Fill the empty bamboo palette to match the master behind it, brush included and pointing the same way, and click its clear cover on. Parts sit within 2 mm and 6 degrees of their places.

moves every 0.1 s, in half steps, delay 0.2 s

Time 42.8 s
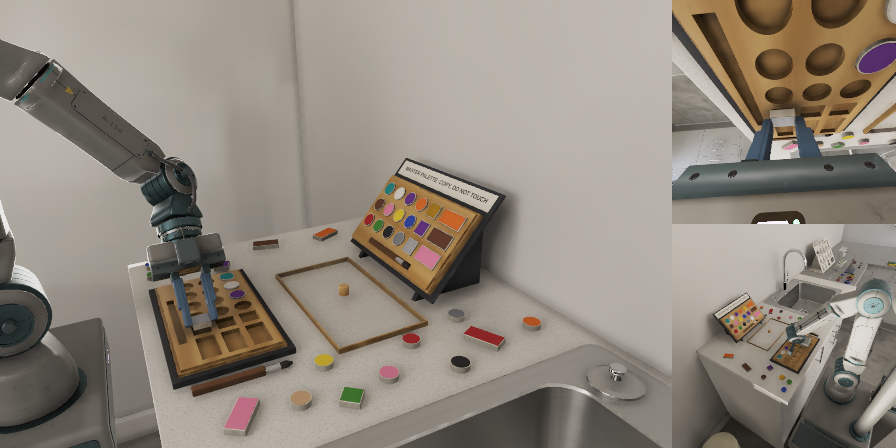C521 R445604418527579445590499543027e375498416

hold
R502500496
R504500492
R503502491
R501502494
hold
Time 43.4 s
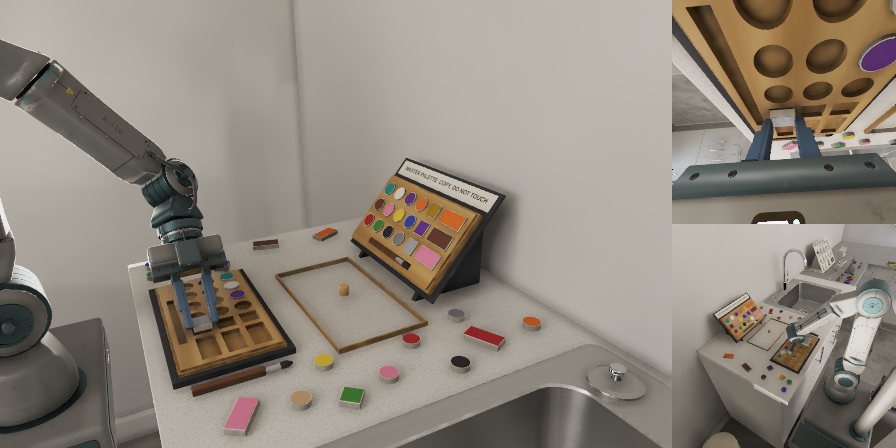C521 R446605417527579445590499543027e375498416

hold
R499502498
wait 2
R500502500
R503504501
R503504501
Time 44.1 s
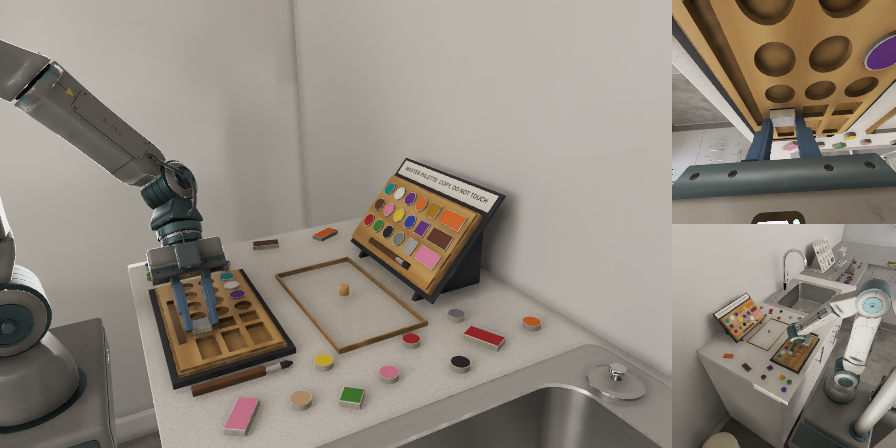C521 R446605417527579445590499543027e375498416

hold
hold
R500500500500500500515
R500500500500500500508
hold
hold
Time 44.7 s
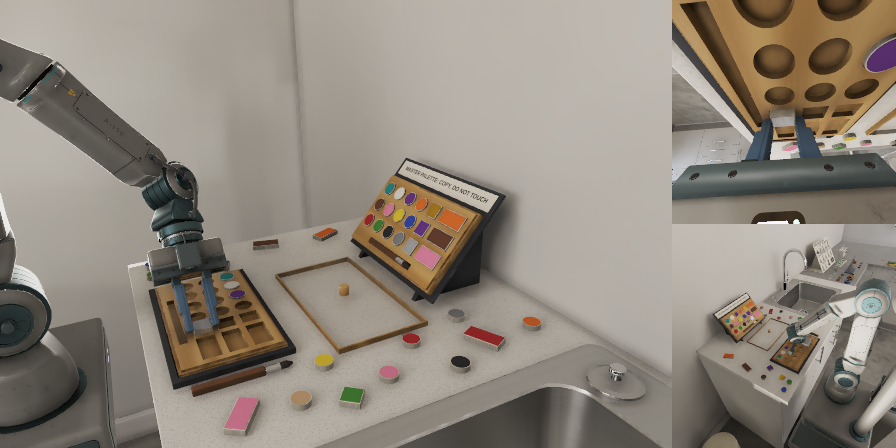C521 R446605417527579445590499543039e375498417

hold
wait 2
R500494500
R499488503
R500480507501496502500
R500474514503492505500
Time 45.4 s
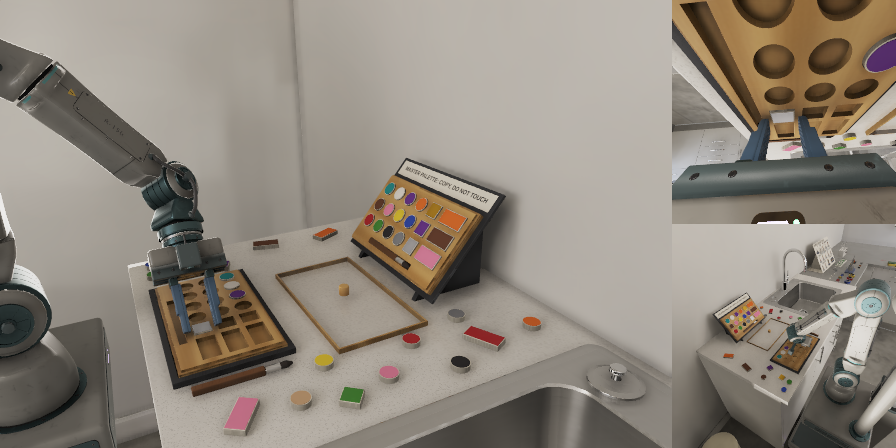C521 R446604417526579445590499543035e375498416

R500472524504486507500
R498472536505480511500
R497476546506476513500
R496480551509474513500
R497486553510474515500
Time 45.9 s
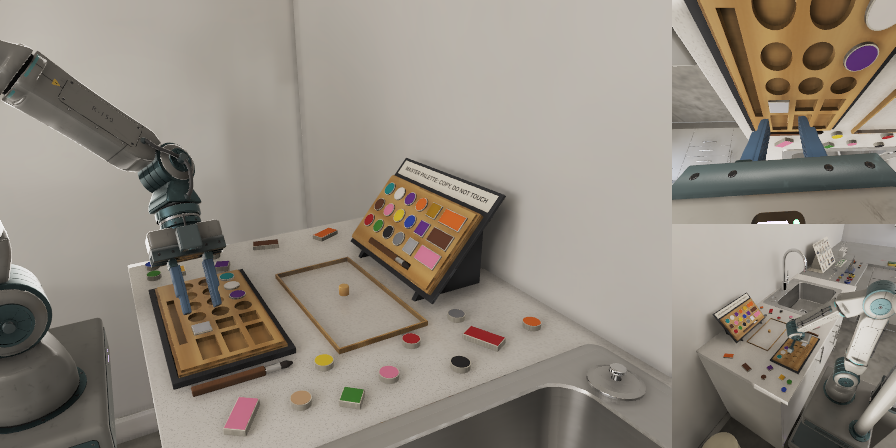C521 R445598423528583451585503553035e369498412

R496490554510472515504
R497494556508470516500
R495496557511468517500
R498498557511468517500
R497500556511468517500
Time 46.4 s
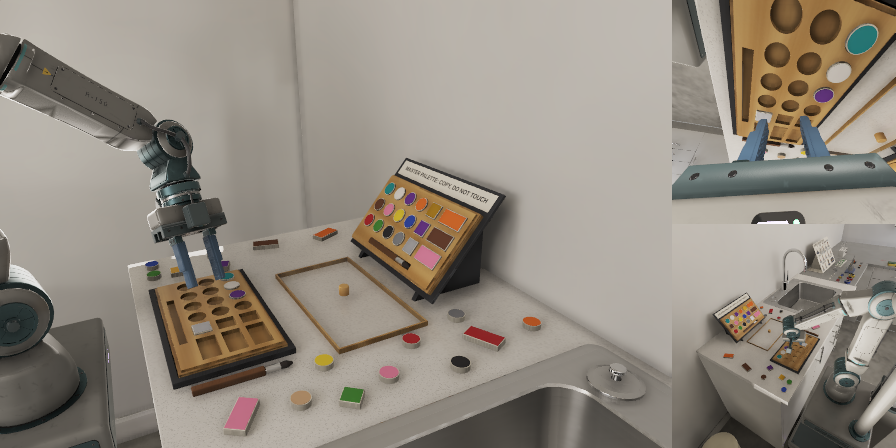C521 R444595437527590465567509573039e368499411

R495502557510468518500
R493504558511468519500
R493504558512468518503
R492504556511468517500
R494506555511468517497
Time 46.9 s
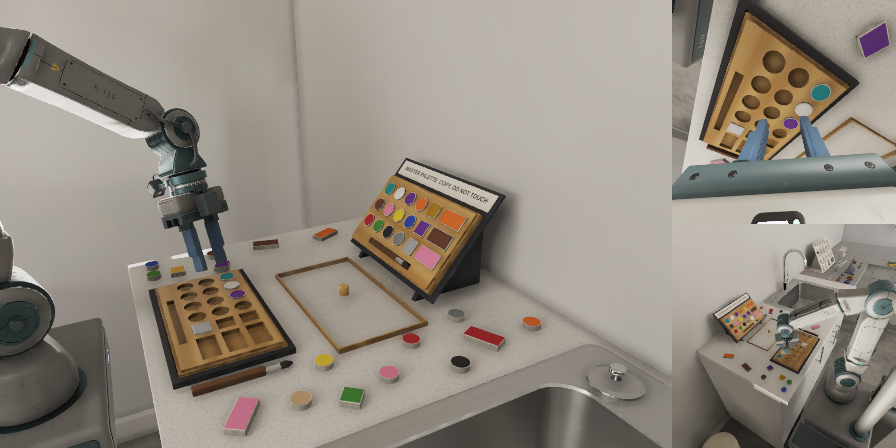C521 R442595454519597482539509592042e372498413

R496510554511470517500
R494512552510472515500
R492512552509474513500
R492516552509474513500
R493520551509476513500
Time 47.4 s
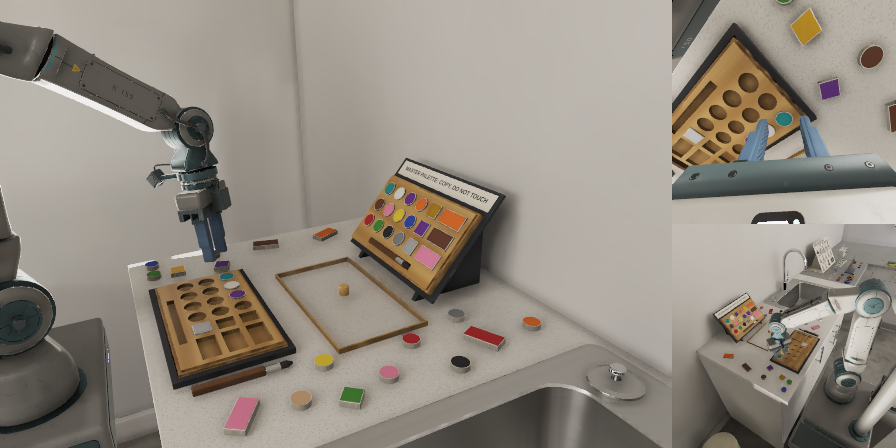C521 R440598468508600494512505599039e377499419

R494524548507482510500
R495526542506486508500
R496528534503492505500
R499528523
R500522510
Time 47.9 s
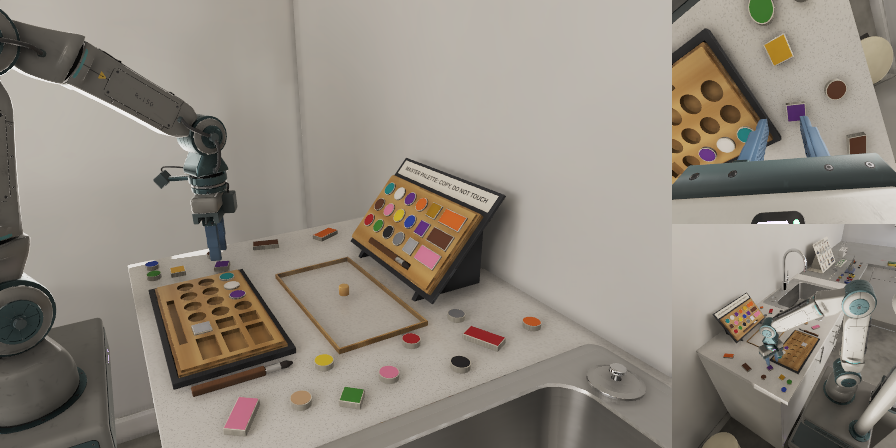C521 R439604479500600500496500600039e384500428

R499514503
R502506499
hold
hold
hold
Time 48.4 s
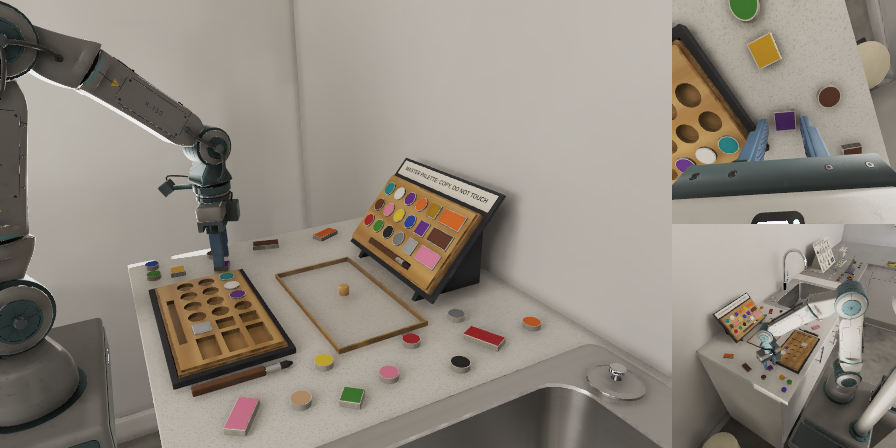C521 R439607481500600500496500600039e386500430

R498506501
R498514501
R498514501
R498510501
hold
R500502500
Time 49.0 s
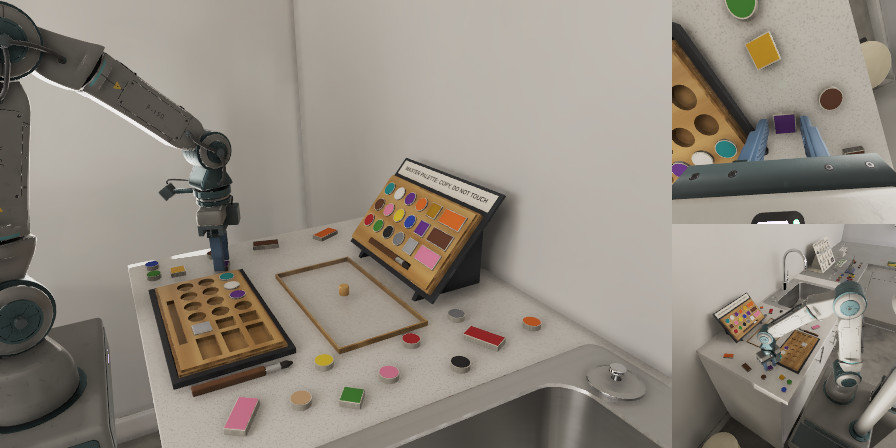C521 R439610481500600500496500600039e387501431

hold
hold
R500500500500500500497
hold
R500500500500500500497
hold
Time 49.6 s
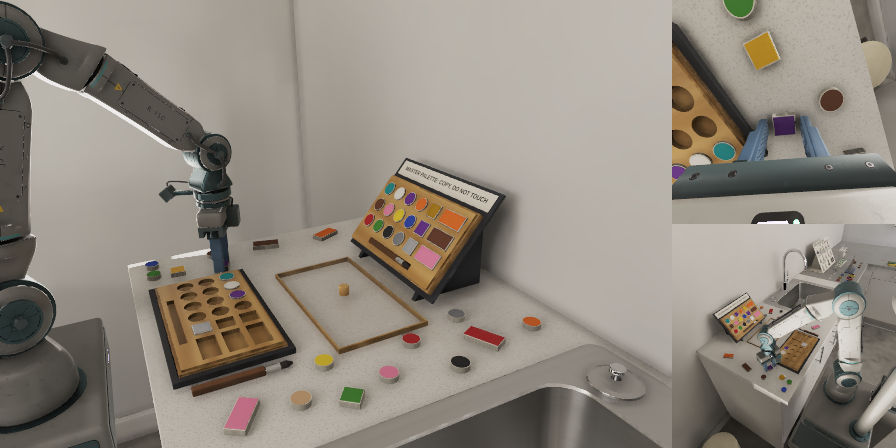C521 R439610481500600500496500600036e387501431

R500500500500500500497
hold
R500500500500500500497
hold
R500500500500500500497
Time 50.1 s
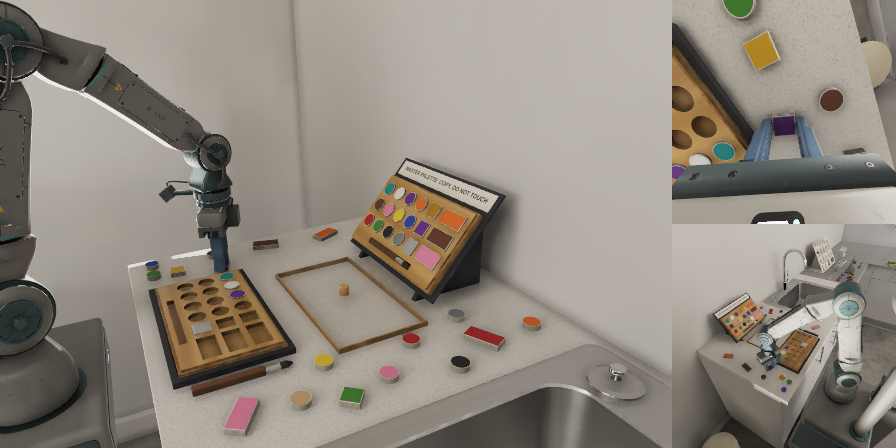C521 R439610481500600500496500600028e387501431

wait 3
R502488496
R502476489500498500500
R507466471500496500500
R512464451500492500500
R519464429500486500500
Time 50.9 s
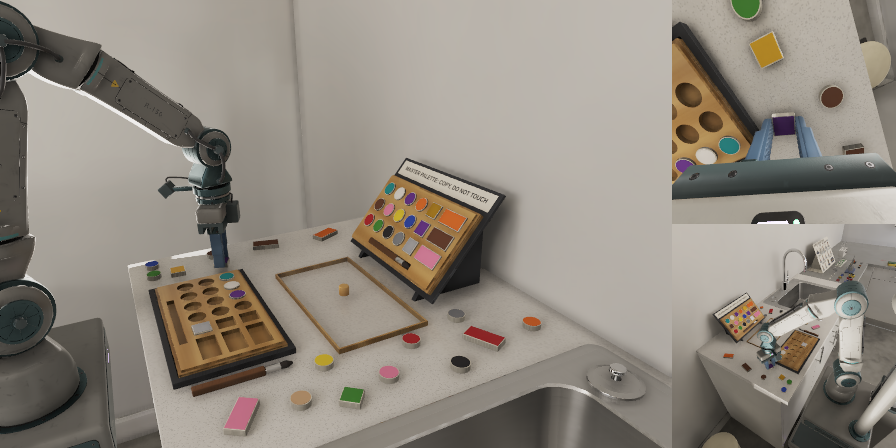C521 R440605477500600500494500600027e385500428

R524468411500482500500
R525476398500480500500
R523482392500480500500
R521488392498480501500
R522494393498480501500
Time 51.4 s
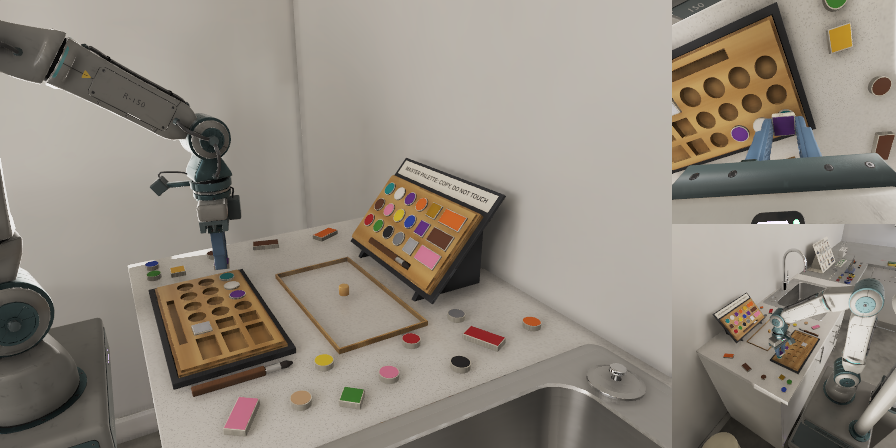C521 R446598452500600501478499597027e377498417

R525502394499480498500
R524506397499480498500
R520514412498482501500
R517522433498484501500
R512526458499490498500
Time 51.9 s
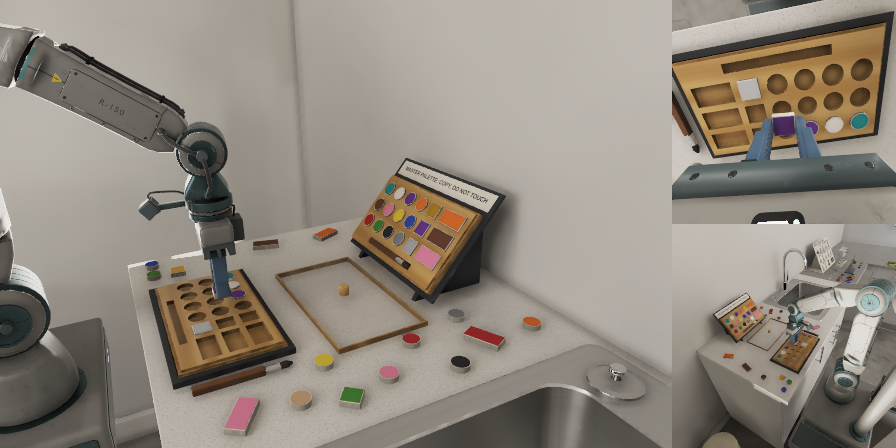C521 R451599429500600501462499593027e376498413

R506522477499494498500
R502516492
R502512499
R501508502
R499504503
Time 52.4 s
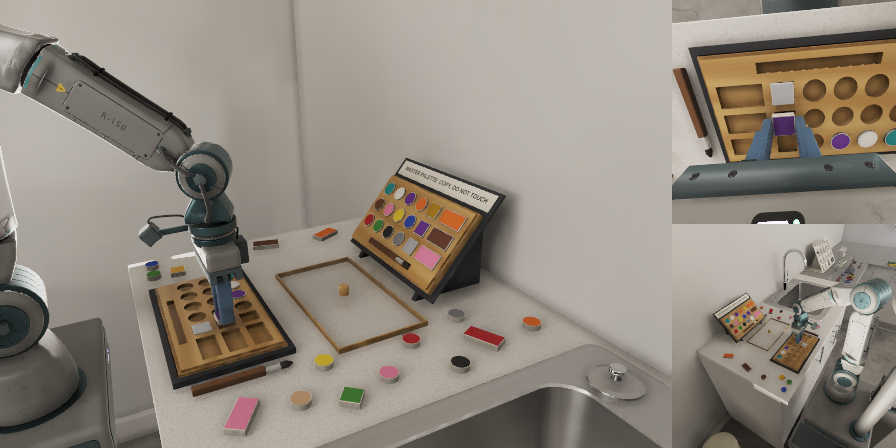C521 R453605423500600500457499590027e379499415

hold
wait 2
R501500502
R501502502500502500500
R501504502
hold
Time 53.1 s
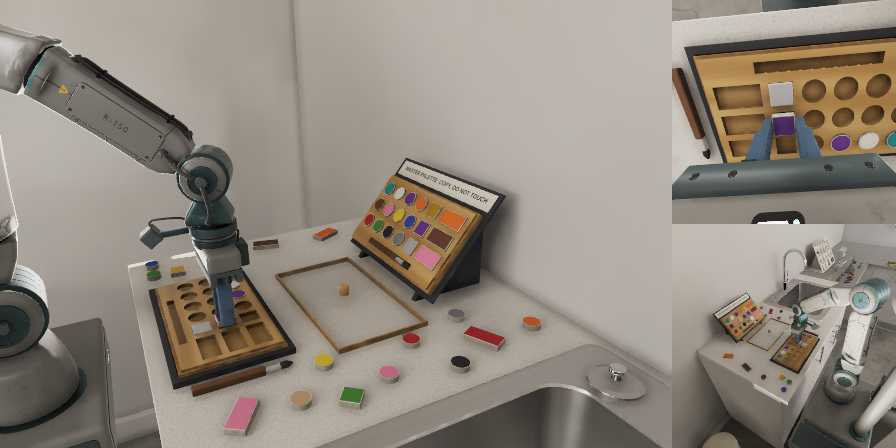C521 R453605423500600500458500591027e380499415

R500504500
R500506500
hold
R500504500
hold
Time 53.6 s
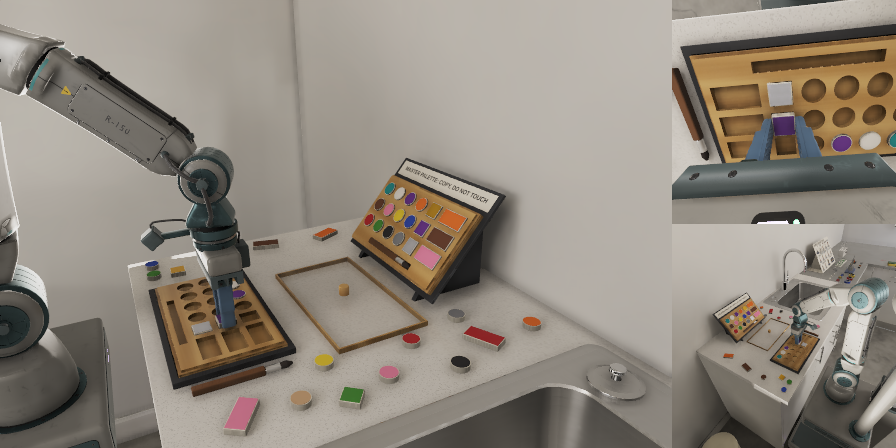C521 R453606423500600500458500591027e380499416

hold
R500498500
R500494500500498500500
hold
R500500500
R500504500
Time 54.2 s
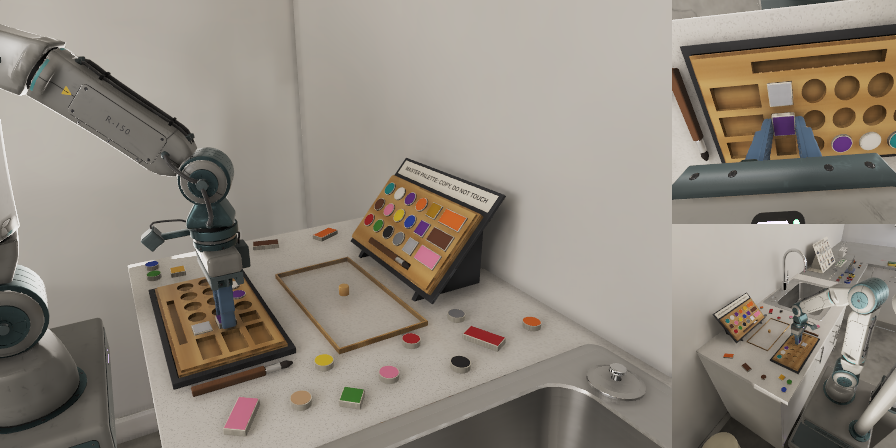C521 R453606423500600500457500590027e380499416

R499504498
R499504498
R500504500
hold
hold
R500500500500500500508
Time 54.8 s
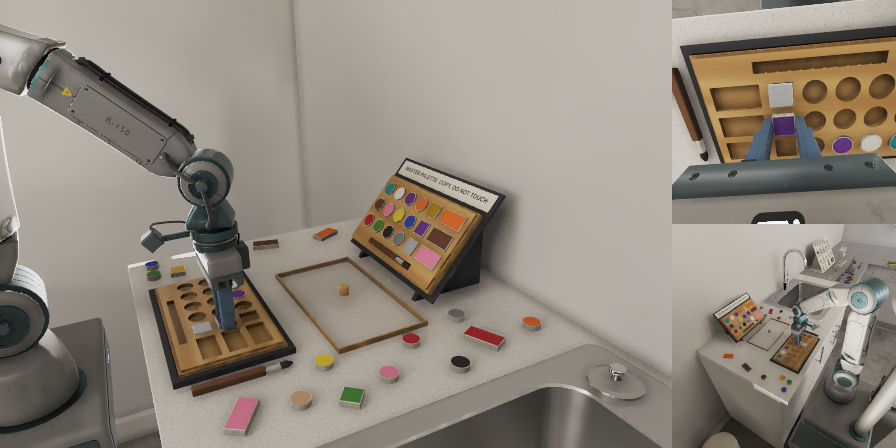C521 R453607423500600500457500590027e381499416

hold
hold
hold
hold
hold
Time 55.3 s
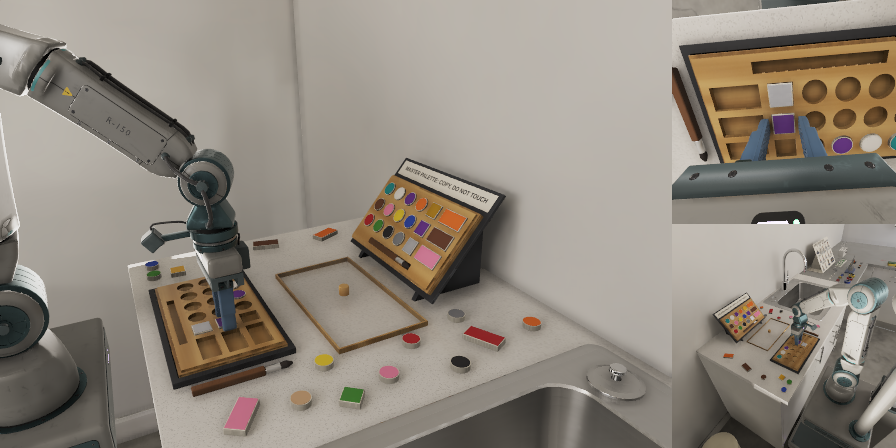C521 R453607423500600500457500590035e381499416

R498490504
R494480509
R487474523
R477474540500502500500
R463478559500504500500
R454480570500504500504
